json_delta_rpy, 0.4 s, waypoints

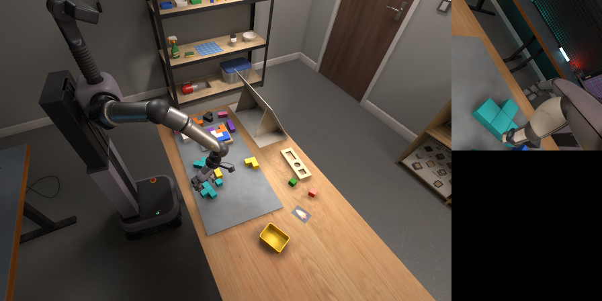R 408 -442 901, -1 0 -100, -95 -32 1, 68, tips 13 -1 105, 20 80 106, 5 80 106, -8 34 55. Base. Camera 334 -1023 1820, 18 62 -76, 95 -30 -1

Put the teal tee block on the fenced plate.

{"arm": {"position": {"x": -0.6, "y": 0.6, "z": -44.8}, "rotation": {"roll": 0.0, "pitch": -0.5, "yaw": 0.3}, "thumb": {"thumb_x": -0.1, "thumb_y": 0.0, "thumb_z": 0.0}, "index": {"index_x": 0.0, "index_y": 0.2, "index_z": 0.0}, "middle": {"middle_x": -0.1, "middle_y": 0.9, "middle_z": -0.1}, "ring": {"ring_x": 0.0, "ring_y": 0.3, "ring_z": -0.3}}, "base": {"forward": 0.1, "left": 0.0, "turn_left": 0.0}}
